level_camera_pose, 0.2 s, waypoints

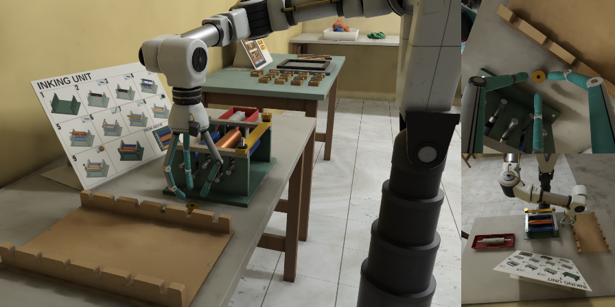R -88 403 795, 1 100 0, -96 1 27, 40, tips 0 -26 200, 23 13 199, -23 13 199. Camera 457, 0 37 93, 100 0 0
R478601449501600500404501527040t500500500i500500500m500500500

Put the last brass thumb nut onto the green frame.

R478603449500600500404500527040
